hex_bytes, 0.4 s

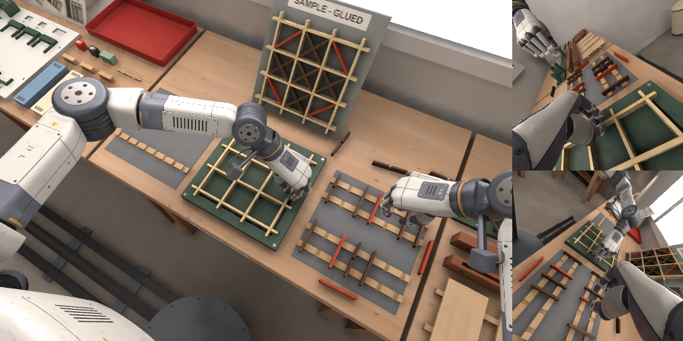R 247 602 191, 0 100 0, -86 0 51, 7, tips 15 31 124, 16 62 125, 6 44 74, -10 40 66, -21 39 59. L 49 708 291, 3 100 -6, -87 6 49, 1, tips 15 -38 124, 24 -53 126, 5 -54 125, -9 -41 61, -20 -38 55. Camera 740, -5 89 45, 100 5 0

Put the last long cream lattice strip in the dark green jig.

85E85584C7F77F480EF1F8008008008067F2803800800800800800800800800800800801804800800800FFF7EA8C385581E7A18298037B4830800800800800800800
